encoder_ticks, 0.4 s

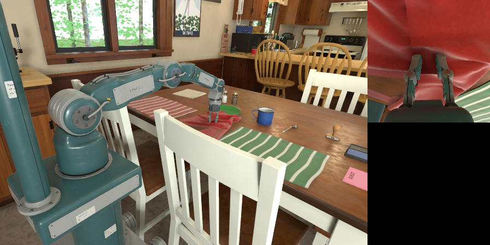R joints 93 73 39 0 68 -40, -14 -704 777, 0 1 -100, -79 -61 0, 20. Base. Camera -585 248 1232, 58 -71 -39, -77 -64 3
3103,2881,2487,2047,2826,1591,20,0,0,2048

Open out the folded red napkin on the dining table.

3103,2883,2495,2044,2812,1587,17,0,0,2048
